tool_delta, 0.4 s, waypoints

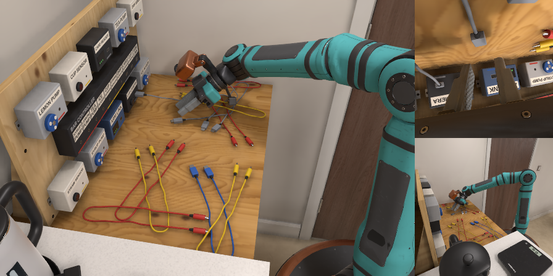R -84 688 953, -78 59 -19, 24 0 -97, 27. Camera 738, -1 65 76, 100 1 0

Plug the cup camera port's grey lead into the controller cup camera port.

R524500525501501502500
